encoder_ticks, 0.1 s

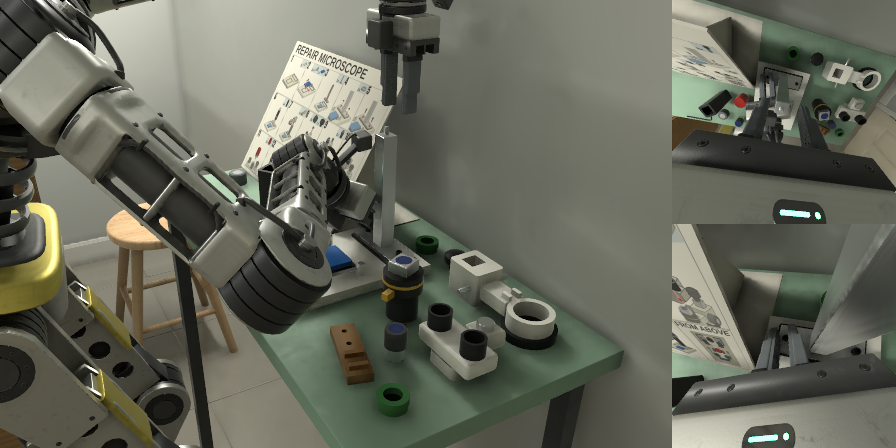R joints 40 34 -69 110 15 -61 49, 480 -48 45, 65 30 -70, 44 -90 2, 13. L joints 103 -13 -96 44 -75 93 -119, 505 -91 251, 0 0 -100, 8 -100 0, 40. Torso joints 405. Base. Camera 78 -847 484, 36 82 -44, 92 -40 -1
2504,2432,1257,3304,2219,1354,2607,13,3217,1903,953,2545,1197,3104,693,40,405,0,0,2048

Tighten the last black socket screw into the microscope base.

2505,2434,1257,3303,2225,1359,2602,13,3217,1903,953,2544,1197,3104,693,40,405,0,0,2048
